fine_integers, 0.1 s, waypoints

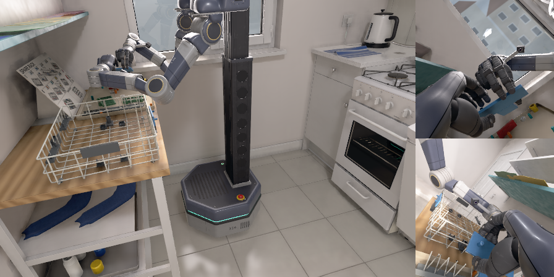R 433 -108 1015, 19 58 -80, 17 78 60, 35, tips 16 22 124, 24 71 126, 7 72 125, -10 43 56, -22 42 51. L 486 -102 1021, -14 -81 -57, 13 56 -82, 21, tips 15 -29 124, 21 -65 125, 4 -65 125, -12 -65 121, -28 -67 109. Base. Camera 340 1257 1328, -19 -85 -50, -97 25 -6
43277,-10791,101478,3355,28444,9459,3487,1632,2170,12407,2426,7148,12556,667,7167,12523,-1038,4290,5579,-2183,4162,5054,48570,-10152,102136,-2835,-27106,14219,2071,1480,-2895,12401,2078,-6465,12547,410,-6467,12519,-1232,-6536,12147,-2802,-6710,10946,0,0,0

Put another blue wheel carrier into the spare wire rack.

43278,-10786,101490,3413,28441,9423,2038,1746,3954,11950,2256,6298,12330,623,6232,12238,-1061,4319,5566,-2085,4030,5168,48598,-10113,102143,-2783,-27036,14232,1535,1480,-3295,12401,2078,-5965,12547,410,-6067,12519,-1232,-6136,12147,-2702,-6210,10946,-17,9,2
